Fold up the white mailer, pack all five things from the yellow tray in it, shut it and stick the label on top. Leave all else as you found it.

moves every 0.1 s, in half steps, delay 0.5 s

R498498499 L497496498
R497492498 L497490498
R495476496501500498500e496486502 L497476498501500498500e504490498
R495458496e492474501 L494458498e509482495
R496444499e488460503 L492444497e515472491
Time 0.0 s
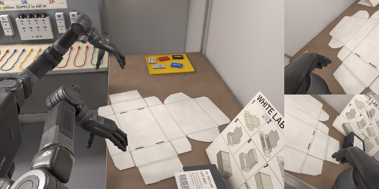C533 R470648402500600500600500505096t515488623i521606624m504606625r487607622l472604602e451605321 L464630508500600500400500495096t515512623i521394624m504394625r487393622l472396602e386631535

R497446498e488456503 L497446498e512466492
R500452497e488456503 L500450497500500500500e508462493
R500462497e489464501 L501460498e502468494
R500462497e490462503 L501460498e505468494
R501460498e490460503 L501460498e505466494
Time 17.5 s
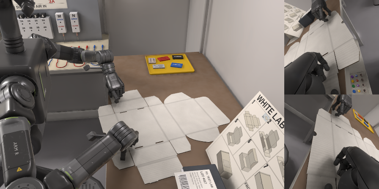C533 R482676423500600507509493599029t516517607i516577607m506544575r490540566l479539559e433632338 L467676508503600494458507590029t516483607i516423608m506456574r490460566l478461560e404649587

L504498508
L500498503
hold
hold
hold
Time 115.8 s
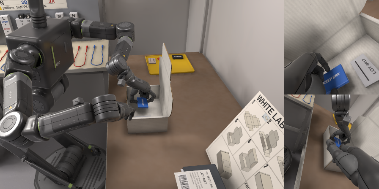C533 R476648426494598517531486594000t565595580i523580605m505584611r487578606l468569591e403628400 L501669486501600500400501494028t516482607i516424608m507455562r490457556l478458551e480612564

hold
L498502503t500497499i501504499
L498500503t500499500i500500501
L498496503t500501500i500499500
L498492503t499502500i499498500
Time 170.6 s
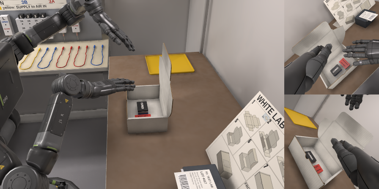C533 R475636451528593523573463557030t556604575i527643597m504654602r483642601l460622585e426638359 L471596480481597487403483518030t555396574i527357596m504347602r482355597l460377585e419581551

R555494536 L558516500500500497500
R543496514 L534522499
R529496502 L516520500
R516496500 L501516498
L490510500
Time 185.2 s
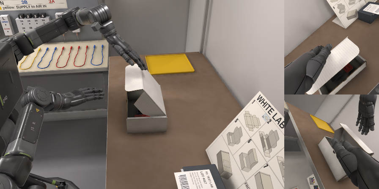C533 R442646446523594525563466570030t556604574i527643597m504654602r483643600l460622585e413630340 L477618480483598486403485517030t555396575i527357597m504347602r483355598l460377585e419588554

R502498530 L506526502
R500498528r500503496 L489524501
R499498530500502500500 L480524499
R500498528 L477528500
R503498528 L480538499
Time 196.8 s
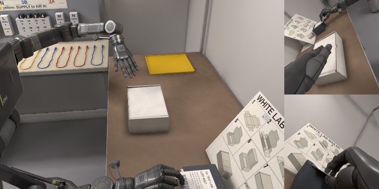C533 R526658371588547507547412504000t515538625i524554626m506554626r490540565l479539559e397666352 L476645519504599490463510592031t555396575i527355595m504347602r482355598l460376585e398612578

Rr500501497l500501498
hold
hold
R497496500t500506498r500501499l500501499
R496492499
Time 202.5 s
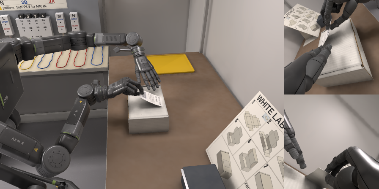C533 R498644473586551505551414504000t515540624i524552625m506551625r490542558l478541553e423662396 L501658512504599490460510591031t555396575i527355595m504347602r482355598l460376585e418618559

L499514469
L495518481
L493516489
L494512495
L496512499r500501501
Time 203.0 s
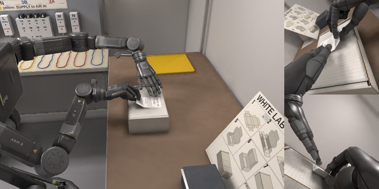C533 R495651473577564505564423505000t515540624i524552625m506551625r490542558l478541553e421664396 L504661501504599491460510591031t555396575i527355595m504347602r482355598l460376585e422619554

L497514498m501503503r500501501
L497512498r500501501
Lm502503504
Li500502502
Lr501501501
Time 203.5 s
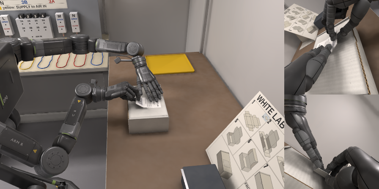C533 R494651473576564505564423505000t515539624i524552625m506551625r490542558l478541553e421663396 L503664498505599490460511591032t555396575i527355595m503345599r482355597l460376585e422621553

Rt501504499i500498500 Li500501501m502505506
Rt500501500i500499500m500499500 Li500502501m502506507r501502502
Rt500499500i500501500m500501500 Li500503502m501506508r500503503
Rt500499500i500502500m500502500 Li500503503m501506508
Rt500498500i500503500m500503500 Li500503503m501508509r500503503
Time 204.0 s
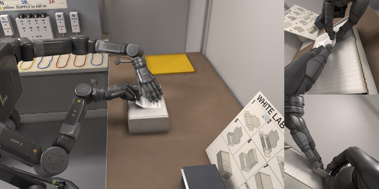C533 R495651473576564505564423505000t515539624i524552625m506551625r490542558l478541553e421663396 L503665498506599488460513590032t555396575i527355595m504343597r482353596l460376585e422622554

Rt500497500i500503500m500503500 Lm501508509
Rt500494500i500507500m500508500r500500501l500500501 Li500503503m501508509r501503503
Rt499489500i500510500m500510500r500500503 Lr501503504
Rt499489500r500499504l501497503 Li501502502r501503504
Rt499490500r500500504l501498504 Lm502507508
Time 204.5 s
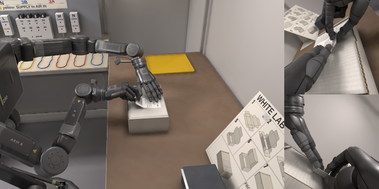C533 R494651473576564505564423505000t516538624i524553626m506552625r490542558l478541553e421663396 L503665497506599488459514590031t555396575i527357596m504344599r482355596l460376585e422622554

Rt498493499r500500503 Lr500502502
Rr500500502 Li500501502m501507508
Rt498496500r500500502l500500502 Lr500501501
R488498499t499497500r500500502
R484500498t499499501r500500502l500500502 Li500500501r500501501
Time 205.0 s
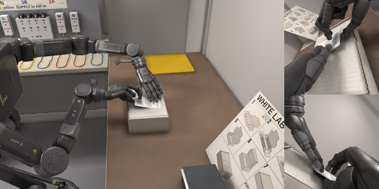C533 R495651473576564505564423505019t516529624i524562625m506562625r490542560l478540554e421663396 L503665497507599487460514590030t555396575i527358597m504345600r483356598l460376585e422622554

R477498497t500500501
R472496493t500501501r500499501 Li500499500
R467492484t500502501 Li500501501m500508508
R468490472t501504500e494504475 Li499500500
R487490449t501505500e496500453 Li499504504
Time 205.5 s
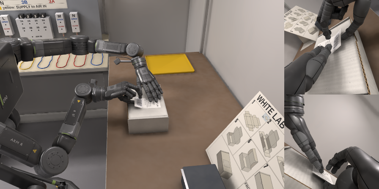C533 R493651473577564505564423505025t514524623i524564625m506564625r490541565l478539558e421664396 L503665497507599488460514590030t555396575i527358598m505345600r483356598l460376585e421622554

R511494432e496496438 Li500499498m500510510
R528504436e495494442 Li500499498
R536510455e498492458 Li500498497m500510510
R525518474 Li500498497
R510520490 L493512502i500498496
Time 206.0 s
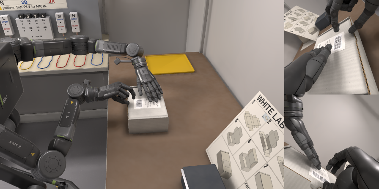C533 R487650470576564505564423505024t514525625i524564625m506564625r490540566l478539559e419666393 L503665497507599487460514590030t555396575i527358599m505345600r482356598l460376585e422622554

R501514496 L478512503i500498496m500510510r500500501
R500508497 L463512501i500498496
Rt499495501 L455512502i501498495r501500500e478492531
R500504500t499493501 L452512503m504511510r501500500
L453510501m505511511
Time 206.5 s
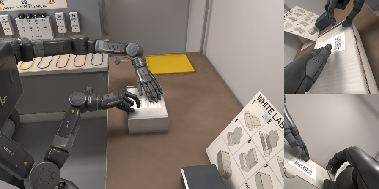C533 R493652457576564505564423505019t515530624i524564625m506564625r490540566l478539559e417665381 L503665497507599487460514590029t555396575i526358599m504346601r482356598l460376585e421622554

Rt498492502 L452510500i501500500m506511511
Rt498491502 L452510500i500500502m506510511
Rt498490502 L453510501m507510511
Rt499489502 L453510501m507512512
Rt499488502 L456508498i500501501m507512512
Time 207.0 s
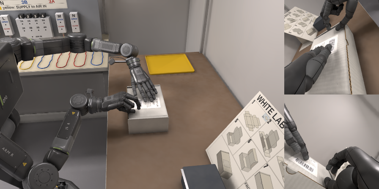C533 R493653457577564505564423505015t516534623i524564625m506564625r490540566l478539559e417665381 L495665497507599488459514590030t555396575i527356595m500346601r482355598l460376585e415621562

Rt499487502 L470508486m507512512
L485508473
Rt499486503 L493510464e517492485
Rt499486503 L496512463m506510509
Rt499485503 L511510476
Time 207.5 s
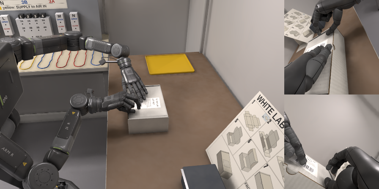C533 R493653457577564505564423505016t515533623i524564625m506564625r490540566l478539559e417665381 L485665497507599488459514590031t555396575i527356596m503346601r483355598l460376585e410621568

L529512490m504508508
Rt499484502 L539512495
Rt499484502 L542512498m496507507
Rt499483502 L546510500m493507507
R500508500500500503500 L544510502m492507507
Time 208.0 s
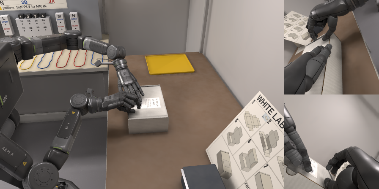C533 R493653457577564505564423505017t515532624i524564625m506564625r490540566l478539559e417665381 L482664491507599487459514590029t555396575i527357597m507349605r483355598l460376585e411620567

Rt498482502 L543510504m490506507
L544508502m490507508
Rt498482501 L546508503m489507508
R498508499t498481501 L542506502m490508508r499500500
R498500499 L526498503m492508508r499501501
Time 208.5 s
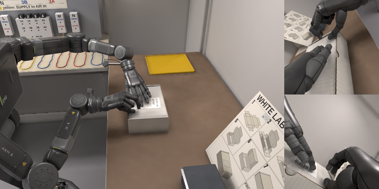C533 R493653457577564505563423504017t516532624i524564625m506564625r490540566l478539559e417665381 L491665490506599487461514591029t555396575i527357597m514348603r483355598l460376585e417622561

R497488498t498478501i500503500m500504500 L511486506m492508509r499500500e510478490
R488470496t498478501i500504500m500505500 L499470514m492507508
R475452490i500504500 L487456526
R457436474t499483499i500508500m500508500e508484481 L470444535m498502501
R444428458t501505500i500506500m500505501e506480469 L452440544m503497496r500500499
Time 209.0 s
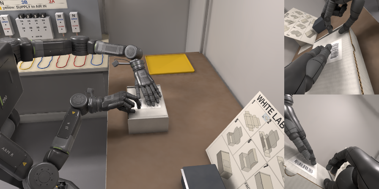C533 R493652457577564505564423504019t515530624i524564625m506564625r490540566l478539559e417665381 L503664490506599488461514591030t555396575i527357597m508347602r483355598l460376585e424622550

R440434450t501506500i500510500m500509501e502482466 L437444550m505495494
R447444451t501505500i500511500m500510500e502486468 L429450551m504493493
R461458462t501499500i500510500m500510500 L427454550
R474472475 L426456549
R487484487m500503500 L434458545r500500501
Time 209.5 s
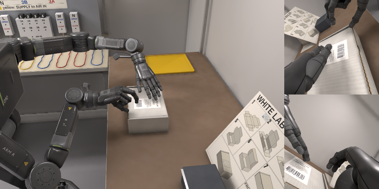C533 R489643454576565505564424504048t513507625i524569626m506570625r490540566l478539559e419663379 L501656496505599490460511591026t555396575i527357597m499354610r482355598l460376585e422616555

L442466538
L458474528
L472482516e478488515
L485488506r500500499
hold
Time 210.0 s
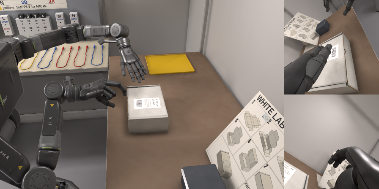C533 R476630443576564505564424504059t515510625i524584626m506584626r490540566l478539559e420659372 L481642510505599491460511591030t555396575i527357597m504347602r482355597l460376585e404611574

Lr500500499
hold
hold
hold
L498498496
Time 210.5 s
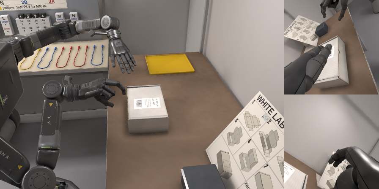C533 R476630443576565505564424504060t515509625i524584626m506584626r490540566l478539559e420659372 L473637516505599491460511591030t555396575i527357597m504347602r482355598l460376585e398609579

hold
hold
hold
hold
hold
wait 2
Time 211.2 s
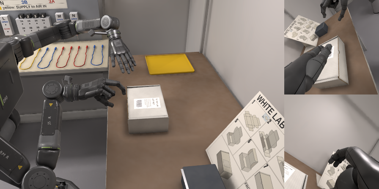C533 R476630443576565505564424504060t515509625i524584626m506584626r490540566l478539559e420659372 L473637516504599491460510591030t555396575i527357597m504347602r482355597l460376585e398609579

hold
hold
hold
hold
hold
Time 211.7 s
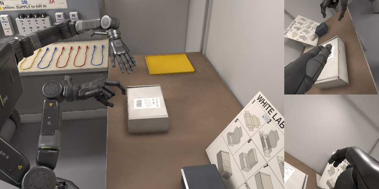C533 R476630443576565505564424504060t515509625i524584626m506584626r490540566l478539559e420659372 L473638516504599491460510591030t555396575i527357597m504347602r482355597l460376585e398609579

hold
hold
hold
hold
hold
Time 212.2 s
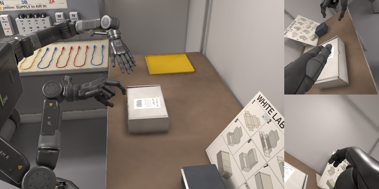C533 R476630443576565505564424504060t515509625i524584626m506584626r490540566l478539559e420659372 L473638516504599491460510591030t555396575i527357597m504347602r482355597l460376585e398609579

done
